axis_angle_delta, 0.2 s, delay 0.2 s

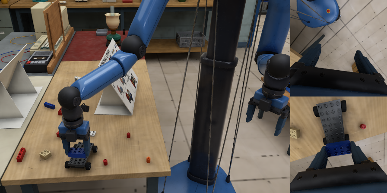R 590 -341 87, 0 -1 -100, -35 94 0, 62. L 295 246 197, -1 -1 -100, 39 92 -1, 94. Base. Camera 1166 194 737, -79 -37 -49, -42 91 1

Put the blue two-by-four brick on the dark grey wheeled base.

right position: -0.2 -0.6 -0.1; rotation: 0.93 -0.37 -0.04 0.6; gripper: 5.3
left position: -0.2 -0.7 0.3; rotation: 0.95 -0.30 -0.01 0.6
base: -0.1 -0.3 -0.1
